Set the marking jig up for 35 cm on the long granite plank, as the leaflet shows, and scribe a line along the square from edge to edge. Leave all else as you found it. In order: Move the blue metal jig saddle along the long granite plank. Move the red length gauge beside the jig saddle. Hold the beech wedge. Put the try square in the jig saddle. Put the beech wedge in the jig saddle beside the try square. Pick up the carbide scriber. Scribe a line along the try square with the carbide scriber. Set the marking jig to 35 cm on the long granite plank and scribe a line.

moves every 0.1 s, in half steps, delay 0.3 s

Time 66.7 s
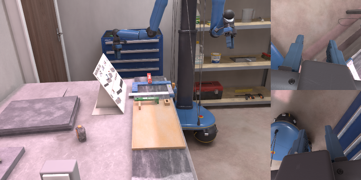C524 R449653773499600501438499578034e530593757 L660607648499588452437462432044e664597742

B481455548
B481455548
B482455547
B482455547
B482455548
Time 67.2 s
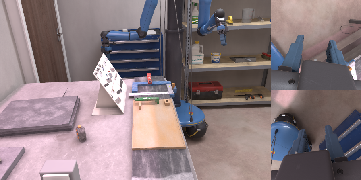C524 R426653755499600501424499566034e509593754 L657607671508588453450462422044e643597764

B481455548
B481455547
B482456546
B483457546
B483458545
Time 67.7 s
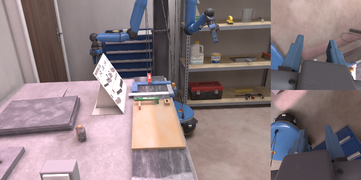C524 R407653733499600501414499550034e488593747 L649607693517588455466462414044e618597782

B482458544
B483459543
B484461542
B484462541
B484463539
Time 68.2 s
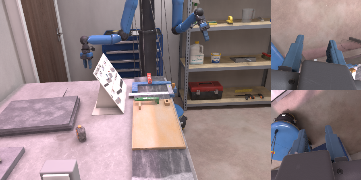C524 R392653709499600500406499534034e470593738 L637607712525588459481462409044e591597795

B485464538
B485465536
B486467535
B487469533
B487470531
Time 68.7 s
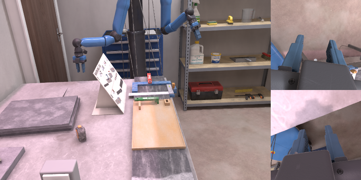C524 R383653686499600500402499519034e455593726 L625607728531588463496462407044e566597802

B488472530
B489475528
B490476525
B490478523
B491480521
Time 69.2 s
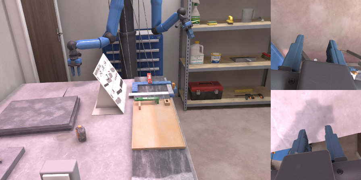C524 R379653667499600500400499507034e445593715 L613607738535588467507462408044e545597804

B492482519
B493484517
B494487514
B495489512
B496491510
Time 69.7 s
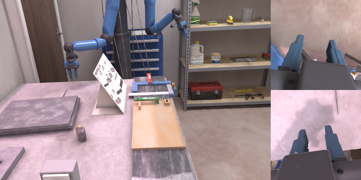C524 R377653654499600500400499499034e438593707 L604607744538588470515462409044e531597805

B497494507
B498496504
hold
hold
hold
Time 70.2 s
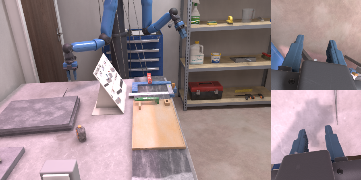C524 R376653648499600500400499495034e436593703 L601607747539588472518462409044e524597805

hold
hold
hold
R490506492502500499500
R481514482503500497500
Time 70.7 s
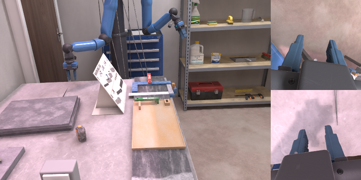C524 R376653648499600500400499495034e435593703 L601607747539588472519462409044e523597804

R470522473503502497500
R462528466503502497500
R459532463499502498500
R462532464
R473526474496498501500
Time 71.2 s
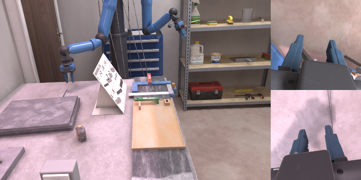C524 R371657643501600502400501496034e430590698 L601607747539588472519462409044e523597804

R483516482495498503500
R491508490
R497500497
hold
hold
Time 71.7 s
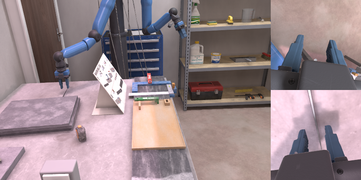C524 R363665636500600500400500495034e420583688 L600607747539588472519462409044e523597804

R499514498500498500500
R499526498
R501528498500498500500
R501526498
R499522498
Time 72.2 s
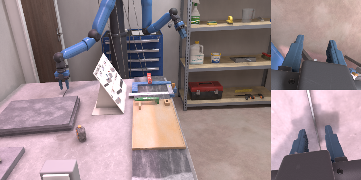C524 R363667635500600500400500495034e419582688 L600607747539588472519462409044e523597804

R500518500
hold
hold
R501500502500500500466
hold
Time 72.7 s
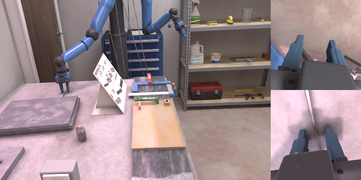C524 R363673635500600500400500494034e416580685 L600607747539588472519462409044e523597804

R500502500
hold
hold
hold
hold
hold
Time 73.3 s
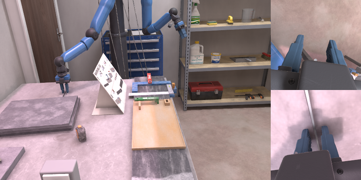C524 R363673635500600500400500494015e416579684 L600607747539588472519462409044e523597804

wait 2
R502488499
R503474497500498500500
R509460494499498502500
R517450494497498503500
R524436488495496503500
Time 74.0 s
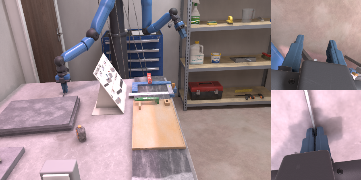C524 R364671635500600500400500494007e417580685 L600607747539588472519462409044e523597804

R530422482493494506500
R540416477491492506500
R549416475489492507500
R551416474488494509500
R554416476487494507500
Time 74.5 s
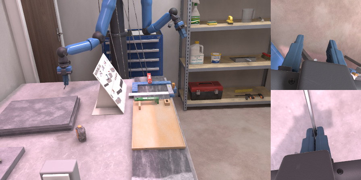C524 R370654631495600495401495490007e426587691 L600607747539588472519462409044e523597804

R556418475487494507500
R557418473486494508500
R559418472485494506500
R563420471485494506500
R565422471483496506500
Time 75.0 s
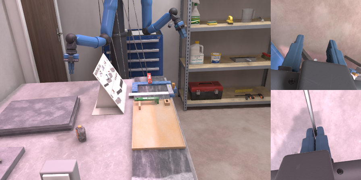C524 R385631625488598483402485485007e437592697 L600607747539588472519462409044e523597804

R565426473481498507500
R569428472481498505500
R570430467480496503500
R570432467478498504500
R571434471478500504500
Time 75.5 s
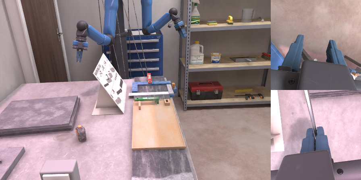C524 R403609617482593467404476484007e444593699 L600607747539588472519462409044e523597804

R577438472478500502500
R584442472475500498500
R589452471474502496500
R595464469474504496500
R599478468476504494500
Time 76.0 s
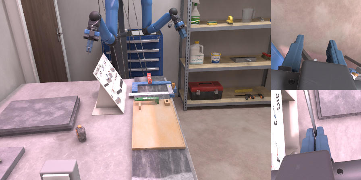C524 R423591608480583448405470489007e449594698 L600607747539588472519462409044e523597804

R599494468475502490500
R595514467476502488500
R591534470478502485500
R584548474481500484500
R579562479486500485500
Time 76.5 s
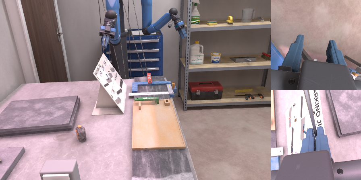C524 R451585600482569430403475500007e456595701 L601607747539588472519462409044e523597804

R572572481488498487500
R563580481489496488500
R556588484491496488500
R550590485493496489500
R542592487496496491500
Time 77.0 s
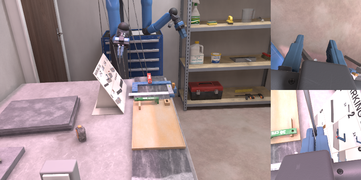C524 R473601593490560421401488503007e458596710 L600607747539588472519462409044e523597804

R536594487496496491500
R532598488494496493500
R527598493494494493500
R519590495495496495500
R511576495493498498500
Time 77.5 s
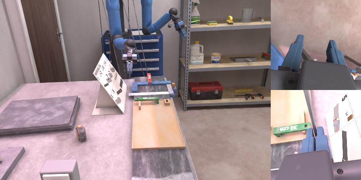C524 R486626589498555417400497500007e458596712 L600607747539588472519462409044e523597804

R506558498
R501542502498500499500
R500520500498500501500
hold
R498500501500500500500
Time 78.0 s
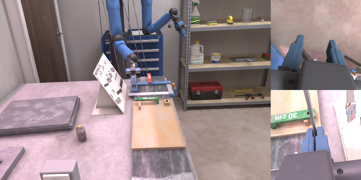C524 R491647587502551414400500498007e460596710 L600607747539588472519462409044e523597804

R498500501
hold
R498504499
R498508499
R498508499
